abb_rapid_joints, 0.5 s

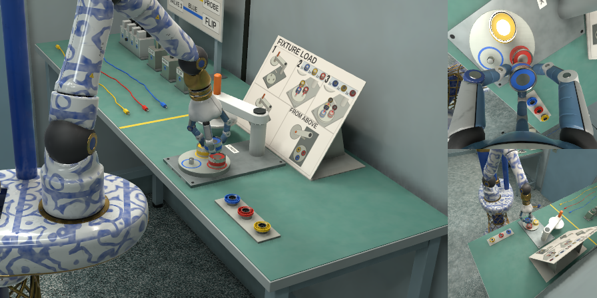R joints -65 19 -29 121 10 28 68, 412 261 97, 25 9 -97, 77 -62 14, 41, tips 0 -29 146, 25 14 146, -25 14 146. Torso joints 535. Base. Camera 164 -1487 973, 14 88 -45, 99 -13 4
MoveAbsJ [-65.2,19.0,-29.5,121.3,9.8,27.8,67.8], vmax, fine, tool0;
g_MoveTo 41.5;
Set_thumb [0.0,-29.0,145.8];
Set_index [24.9,13.7,145.5];
Set_middle [-25.3,13.8,145.7];
Set_torso [534.7];
Set_base [0.0,0.0,0.0];

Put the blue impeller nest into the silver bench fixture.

MoveAbsJ [-73.6,19.8,-29.0,126.8,8.0,22.6,76.8], vmax, fine, tool0;
g_MoveTo 26.5;
Set_thumb [0.0,-13.8,139.7];
Set_index [5.8,3.1,136.5];
Set_middle [-5.5,3.0,135.9];
Set_base [-0.1,-0.1,0.0];
